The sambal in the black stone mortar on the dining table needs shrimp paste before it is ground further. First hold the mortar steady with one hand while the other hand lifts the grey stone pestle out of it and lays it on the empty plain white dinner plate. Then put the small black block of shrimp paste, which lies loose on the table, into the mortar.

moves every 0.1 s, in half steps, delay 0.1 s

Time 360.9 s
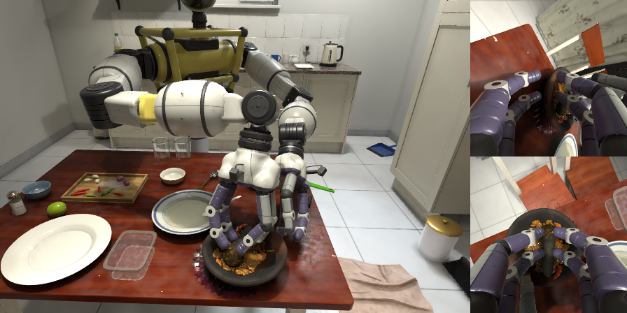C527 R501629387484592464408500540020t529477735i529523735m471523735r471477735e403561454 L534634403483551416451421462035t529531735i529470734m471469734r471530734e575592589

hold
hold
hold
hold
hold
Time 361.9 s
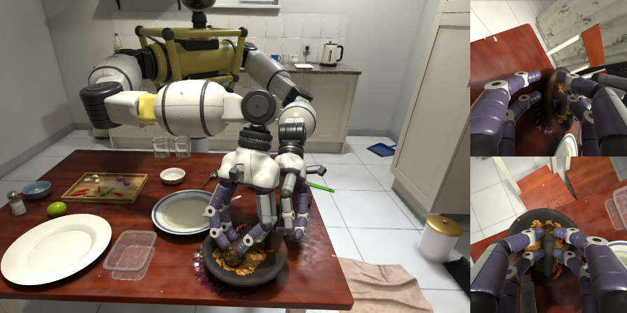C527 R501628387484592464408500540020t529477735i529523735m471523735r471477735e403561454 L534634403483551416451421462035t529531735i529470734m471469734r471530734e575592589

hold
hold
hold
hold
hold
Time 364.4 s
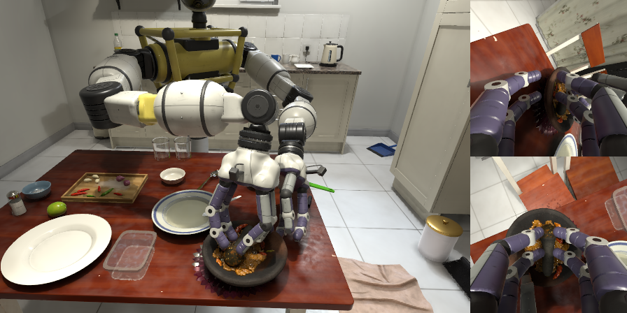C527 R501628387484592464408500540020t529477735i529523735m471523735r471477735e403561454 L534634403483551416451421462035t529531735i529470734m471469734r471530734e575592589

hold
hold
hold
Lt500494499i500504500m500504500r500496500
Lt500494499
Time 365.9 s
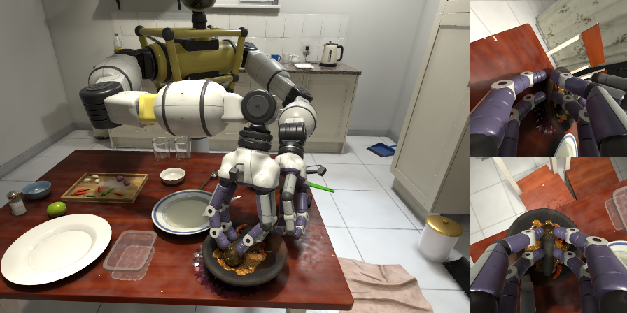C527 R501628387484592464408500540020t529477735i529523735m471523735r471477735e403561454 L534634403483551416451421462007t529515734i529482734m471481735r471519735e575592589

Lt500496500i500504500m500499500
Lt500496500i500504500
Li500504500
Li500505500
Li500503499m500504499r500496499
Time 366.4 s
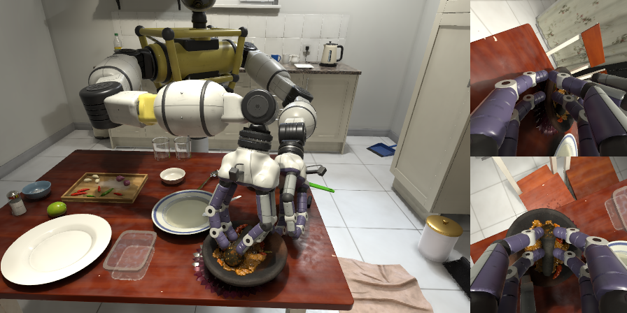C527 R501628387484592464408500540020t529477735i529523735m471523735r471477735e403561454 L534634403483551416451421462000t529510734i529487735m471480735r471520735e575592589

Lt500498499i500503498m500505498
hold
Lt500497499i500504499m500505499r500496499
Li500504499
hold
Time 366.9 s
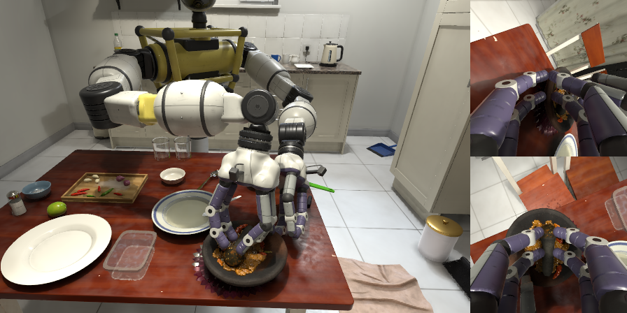C527 R501628387484592464408500540020t529477735i529523735m471523735r471477735e403561454 L534634403483551416451421462000t529510734i529488735m471482735r471519734e575592589

hold
hold
hold
hold
hold
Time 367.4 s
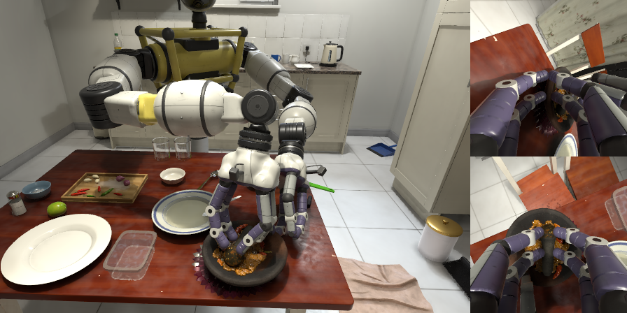C527 R501628387484592464408500540020t529477735i529523735m471523735r471477735e403561454 L534634403483551416451421462000t529510734i529488735m471482735r471519735e575592589

hold
hold
Lt500498499i500503498
hold
hold
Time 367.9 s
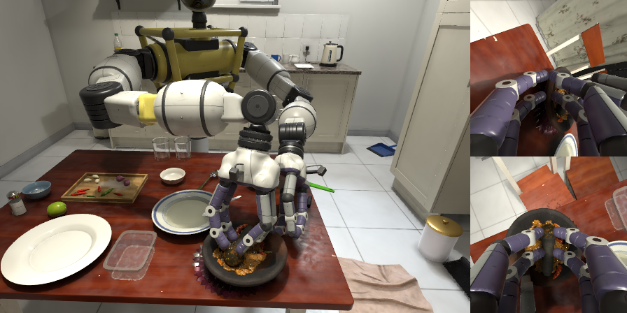C527 R501628387484592464408500540020t529477735i529523735m471523735r471477735e403561454 L534634403483551416451421462000t529510734i529488734m471482735r471519735e575592589

hold
hold
hold
hold
hold
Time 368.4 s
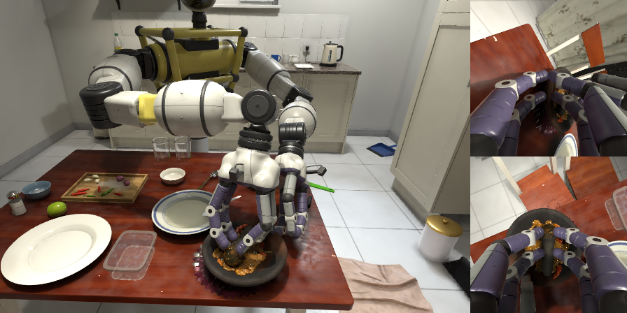C527 R501628387484592464408500540020t529477735i529523735m471523735r471477735e403561454 L534634403483551416451421462000t529510734i529487734m471482735r471519735e575592589

hold
Lt500499499i500503499
hold
hold
hold
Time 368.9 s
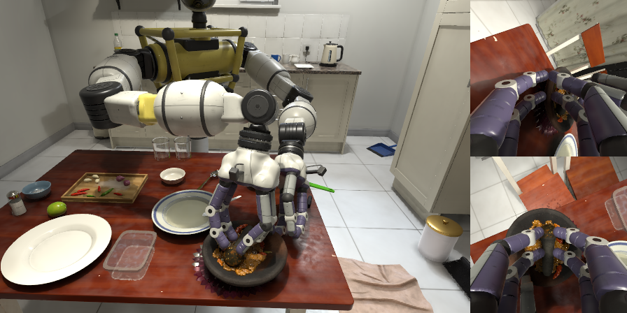C527 R501628387484592464408500540020t529477735i529523735m471523735r471477735e403561454 L534634403483551416451421462000t529510734i529488734m471482735r471519735e575592589

hold
hold
hold
hold
hold
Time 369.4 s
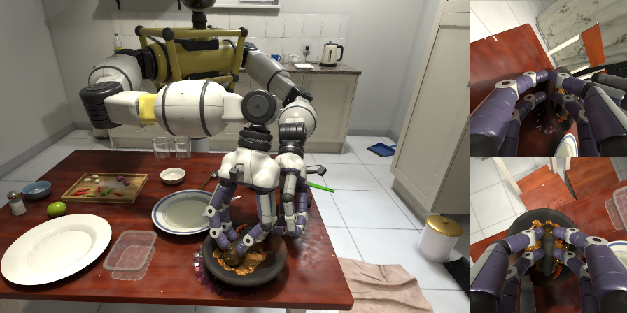C527 R501628387484592464408500540020t529477735i529523735m471523735r471477735e403561454 L534634403483551416451421462000t529510734i529488734m471482735r471519735e575592589

hold
hold
Lt500498499
hold
hold
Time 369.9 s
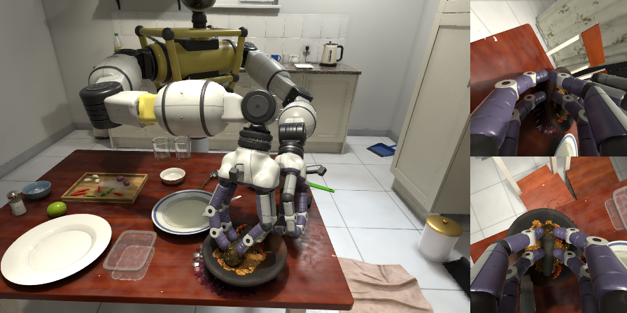C527 R501628387484592464408500540020t529477735i529523735m471523735r471477735e403561454 L534634403483551416451421462000t529510734i529488734m471482735r471519735e575592589

hold
hold
hold
hold
hold
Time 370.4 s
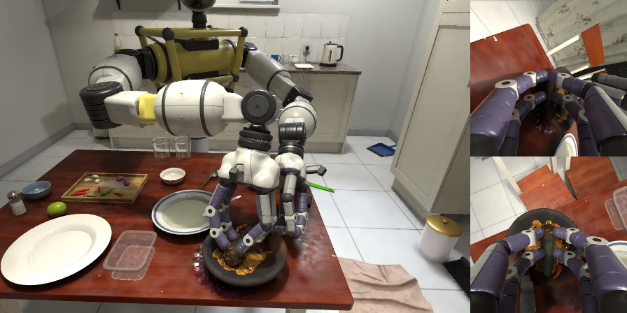C527 R501628387484592464408500540020t529477735i529523735m471523735r471477735e403561454 L534634403483551416451421462000t529510734i529488734m471482735r471519735e575592589

hold
hold
hold
Rt500498500i500501500m500502500r500498500
Rt500486500i500513500m500514500r500486500
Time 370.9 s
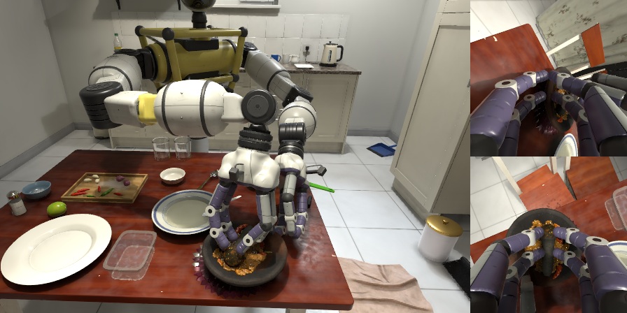C527 R501628387484592464408500540020t529477735i529523735m471523735r471477735e403561454 L534634403483551416451421462000t529510734i529488734m471482735r471519735e575592589

Rt500479500i500520500m500521500r500479500
hold
Ri500510500
hold
hold
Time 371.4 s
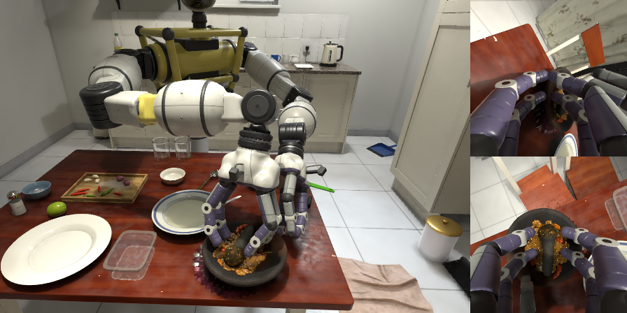C527 R501628387484592464408500540062t529456735i529543735m471544735r471456735e403561454 L534634403483551416451421462000t529510734i529488734m471482735r471519735e575592589

R500504500504498498500
R501510501510498496500
R501514499514498494500
R503514497515496493500
R504512498515496493500
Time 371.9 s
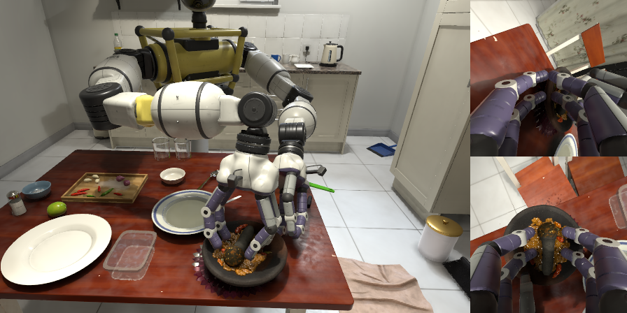C527 R502631388488595471408500538062t529456735i529544735m471544735r471456735e402562454 L534634403483551416451421462000t529510734i529488734m471482735r471519735e575592589

R503514500514496494500
hold
R500504500503500497500
hold
Lm500504498
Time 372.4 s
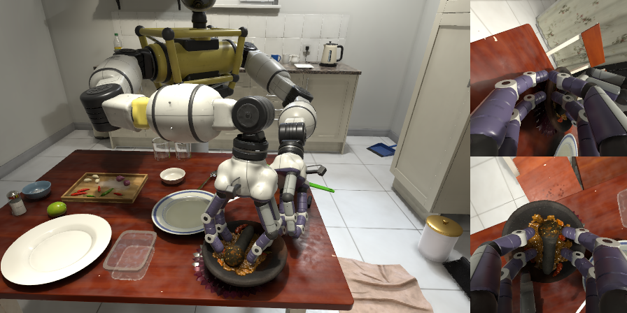C527 R502633388492598479407500537062t529456735i529544735m471544735r471456735e403563454 L534634403483551416451421462000t529510734i529488734m471482735r471519735e575592589

hold
hold
hold
hold
Rm500501500
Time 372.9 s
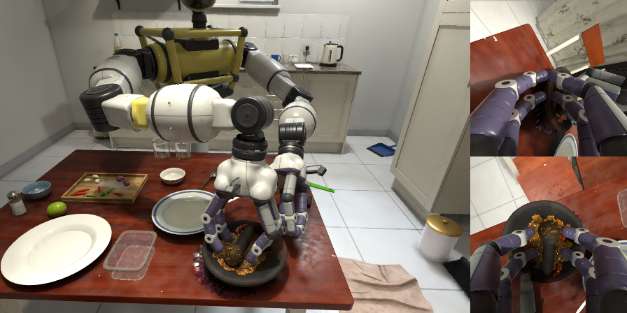C527 R502633388492598479407500537062t529456735i529544735m471543735r471456735e402563454 L534634403483551416451421462000t529510734i529488734m471482734r471519735e575592589

hold
hold
hold
hold
hold
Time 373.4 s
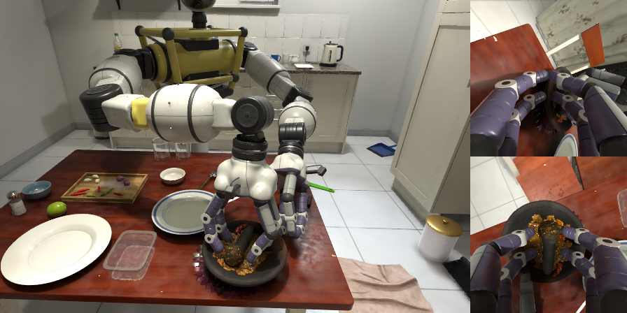C527 R502633388492597479407500537062t529456735i529544735m471543734r471456735e402563454 L534634403483551416451421462000t529510734i529488734m471482734r471519735e575592589

Lt500497500i500504499
hold
Lt500498500i500503499
Lt500498499
hold
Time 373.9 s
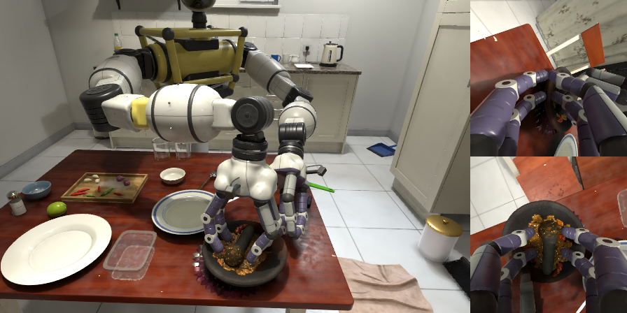C527 R502633388492597479407500537062t529456735i529544735m471543734r471456735e402563454 L534634403483551416451421462000t529510735i529487735m471482734r471519735e575592589

hold
hold
Rm500502500 Lt500499499
hold
hold
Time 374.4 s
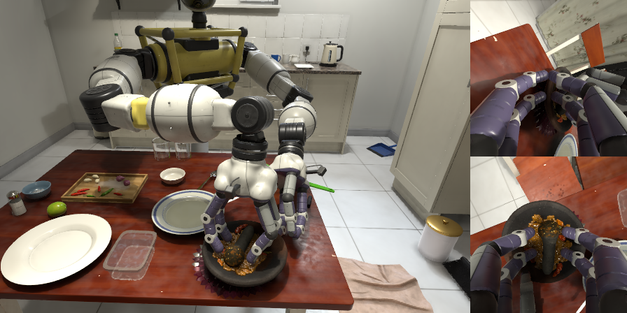C527 R502633388492597479407500537062t529456735i529544735m471544734r471456735e402563454 L534634403483551416451421462000t529510734i529487735m471482734r471519735e575592589

Lt500498499
Rm500501501
hold
hold
hold
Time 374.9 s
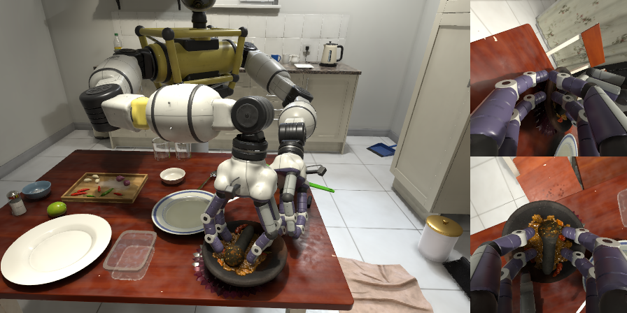C527 R502633388492597479407500537062t529456735i529544735m471544735r471456735e402563454 L534634403483551416451421462000t529510734i529488734m471482734r471519735e575592589

hold
hold
hold
hold
hold
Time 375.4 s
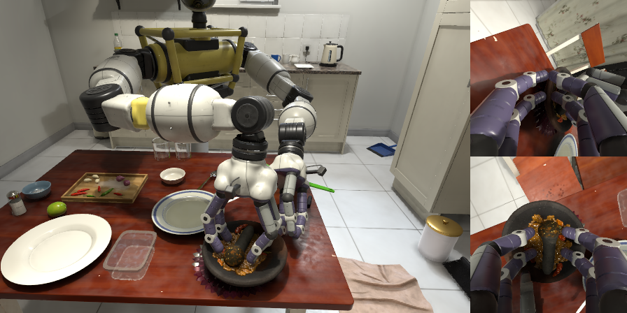C527 R502633388492598479407500537062t529456735i529544735m471544735r471456735e403563454 L534634403483551416451421462000t529510734i529488734m471482734r471519735e575592589

hold
hold
hold
hold
hold
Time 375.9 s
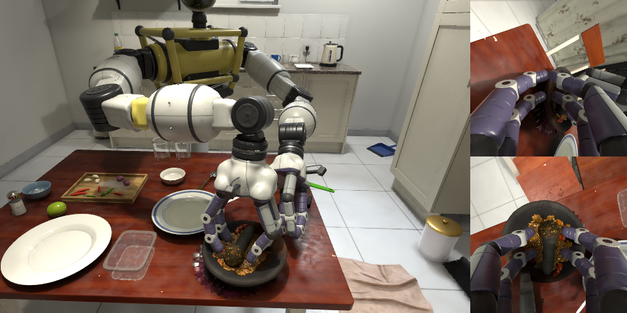C527 R502633388492598479407500537062t529456735i529544735m471544735r471456735e403563454 L534634403483551416451421462000t529510734i529488734m471482734r471519735e575592589

hold
hold
hold
hold
Rm500501500
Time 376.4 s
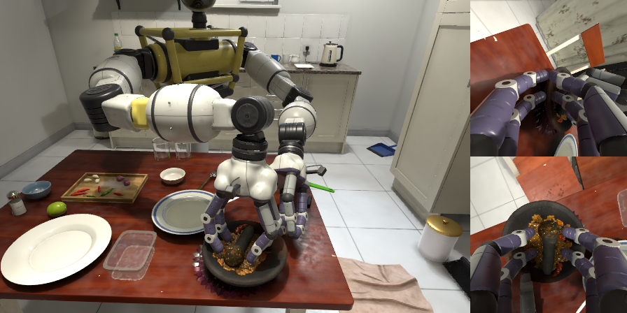C527 R502633388492598479407500537062t529456735i529544735m471544735r471456735e403563454 L534634403483551416451421462000t529510734i529488734m471482734r471519735e575592589

hold
hold
hold
hold
hold
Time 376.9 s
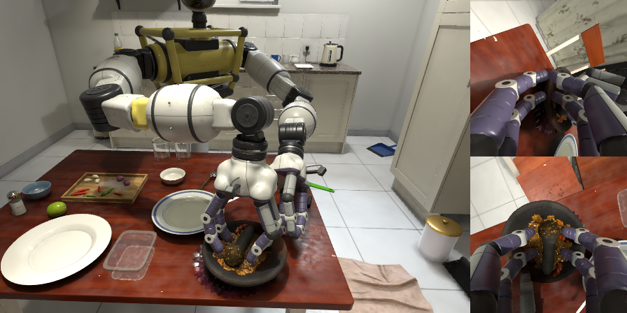C527 R502633388492597479407500537062t529456735i529544735m471544734r471456735e402563454 L534634403483551416451421462000t529510734i529488734m471482734r471519735e575592589

hold
hold
hold
hold
hold
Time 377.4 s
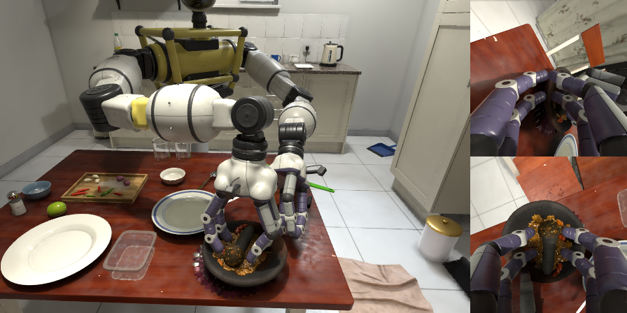C527 R502633388492597479407500537062t529456735i529544735m471544734r471456735e402563454 L534634403483551416451421462000t529510734i529488734m471482734r471519735e575592589

hold
hold
hold
hold
hold
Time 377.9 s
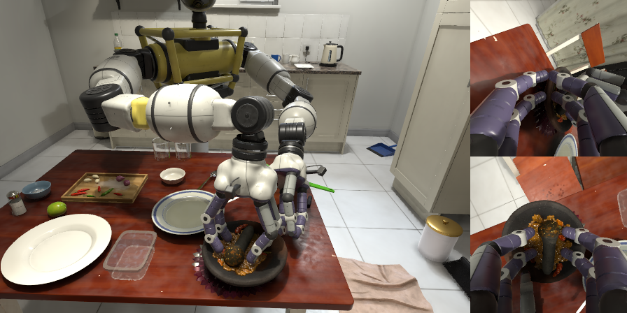C527 R502633388492597479407500537062t529456735i529544735m471544734r471456735e402563454 L534634403483551416451421462000t529510734i529488734m471482734r471519735e575592589

hold
Rm500501501
hold
hold
hold
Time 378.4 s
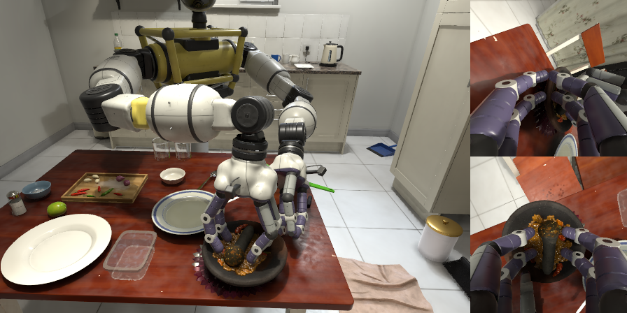C527 R502633388492598479407500537062t529456735i529544735m471544735r471456735e403563454 L534634403483551416451421462000t529510734i529488734m471482734r471519735e575592589

hold
Rm500501500
hold
hold
hold
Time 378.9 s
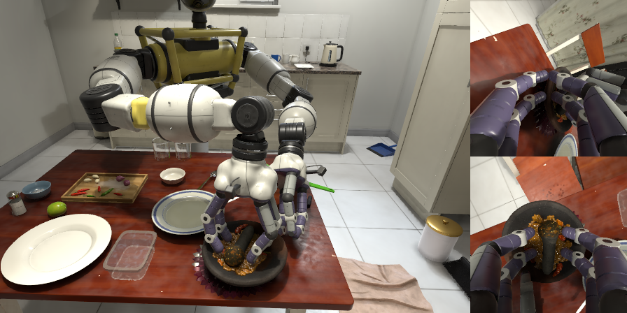C527 R502633388492598479407500537062t529456735i529544735m471544735r471456735e403563454 L534634403483551416451421462000t529510734i529488734m471482734r471519735e575592589

hold
hold
hold
hold
hold
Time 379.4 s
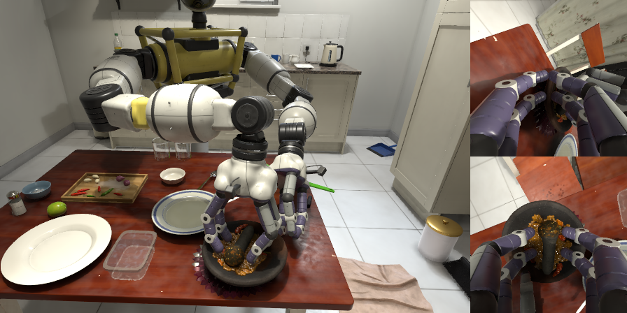C527 R502633388492598479407500537062t529456735i529544735m471544735r471456735e403563454 L534634403483551416451421462000t529510734i529488734m471482734r471519735e575592589

hold
hold
hold
hold
hold
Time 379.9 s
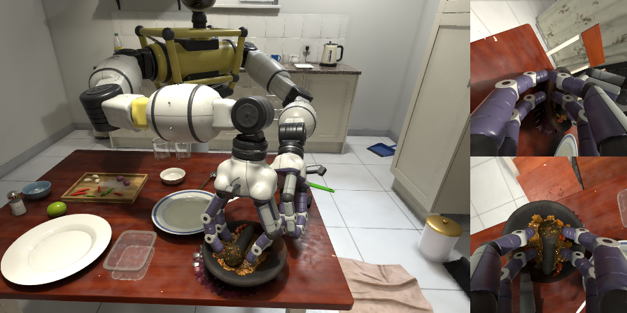C527 R502633388492598479407500537062t529456735i529544735m471544735r471456735e403563454 L534634403483551416451421462000t529510734i529488734m471482734r471519735e575592589

hold
Rm500502500
hold
hold
Rm500501500
